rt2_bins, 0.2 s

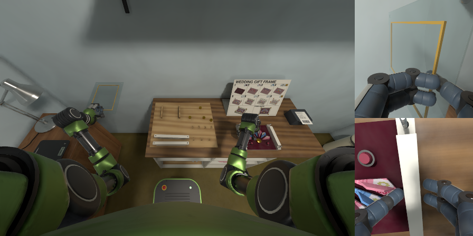R 471 -483 844, -1 3 -100, 0 100 3, 27, tips 0 -23 145, 12 21 146, -12 21 146. L 578 484 1061, 93 1 -38, -38 0 -93, 0, tips 0 24 145, 12 19 116, -12 19 116. Base. Head 0 57. Camera 119 0 1654, 53 0 -85, 0 -100 0

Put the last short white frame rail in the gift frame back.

0 128 128 128 128 128 128 194 128 127 128 128 129 128 128 129 128 128 128 128 128 128 128 254 128 128 128 128 128 128 128 128 128 128 128 128 128 128
